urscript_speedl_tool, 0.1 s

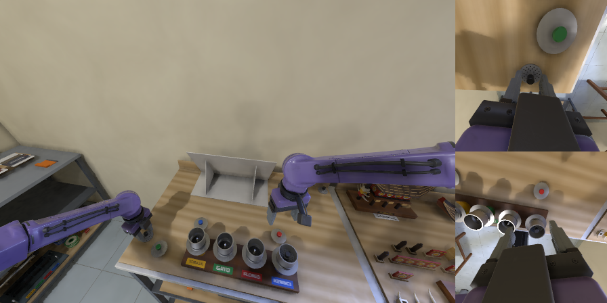R 178 470 290, 0 100 0, 98 0 18, 74. L -351 675 343, 0 100 0, -32 0 -95, 38. Base. Camera 714, 0 58 81, 100 0 0

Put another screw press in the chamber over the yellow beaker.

speedl(in_tool([0.000, 0.000, 0.000, 0.00, 0.00, 0.00]), a=5) # right
rq_move(55) # right
speedl(in_tool([0.002, 0.000, 0.004, 0.00, 0.00, -0.04]), a=5) # left
rq_move(247) # left
set_base([0.000, 0.000, 0.00])
